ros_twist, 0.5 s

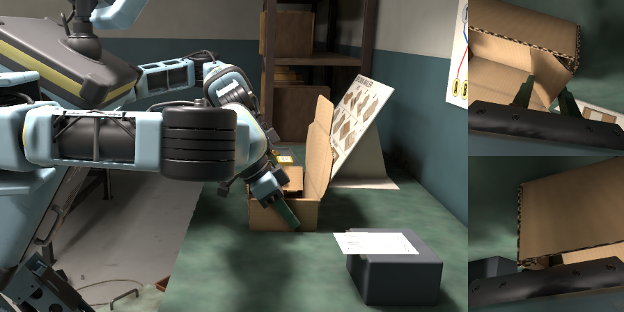R 551 -75 885, 60 -1 -80, 3 100 0, 9. L 545 122 916, 54 -15 -83, 7 99 -13, 41. Base. Camera 423 -941 1253, 1 97 -26, 100 0 1

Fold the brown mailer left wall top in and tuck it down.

right_twist: {linear: {x: 0.000, y: 0.000, z: 0.000}, angular: {x: 0.00, y: 0.00, z: 0.00}}
right_gripper: {position: 0.007}
left_twist: {linear: {x: 0.011, y: 0.001, z: -0.025}, angular: {x: 0.21, y: -0.15, z: 0.07}}
left_gripper: {position: 0.038}
cmd_vel: {linear: {x: 0.000, y: 0.000}, angular: {z: 0.000}}
